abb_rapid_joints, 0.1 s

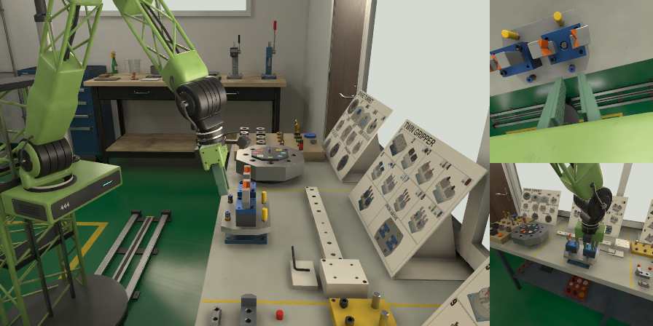R joints 10 28 112 12 30 -40, 793 -109 138, 20 7 -98, 34 -94 0, 21. Torso joints 580. Camera 1154 -875 535, -35 87 -35, 93 37 0
MoveAbsJ [10.3,28.0,111.9,11.7,30.0,-39.9], vmax, fine, tool0;
g_MoveTo 21.3;
Set_torso [579.9];

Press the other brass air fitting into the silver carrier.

MoveAbsJ [11.0,24.8,111.4,10.8,33.9,-39.3], vmax, fine, tool0;
